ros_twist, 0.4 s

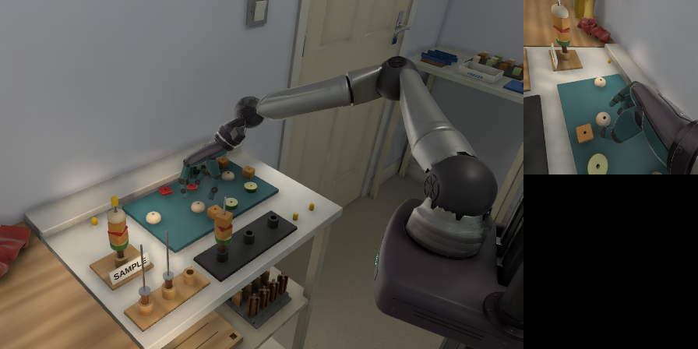R 605 -34 57, -13 28 -95, 90 44 0, 28, tips 15 17 125, 15 76 126, 6 43 74, -10 40 66, -22 39 59. Camera 158 738 710, 29 -78 -55, -91 -40 9

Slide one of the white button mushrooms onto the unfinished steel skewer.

twist: {linear: {x: 0.001, y: 0.004, z: -0.058}, angular: {x: 0.00, y: 0.00, z: 0.00}}
gripper: {position: 0.020}
thumb: {thumb_x: 0.000, thumb_y: 0.016, thumb_z: 0.000}
index: {index_x: 0.000, index_y: -0.014, index_z: 0.000}
middle: {middle_x: 0.000, middle_y: 0.000, middle_z: 0.000}
ring: {ring_x: 0.000, ring_y: 0.000, ring_z: 0.000}
little: {little_x: 0.000, little_y: 0.000, little_z: 0.000}
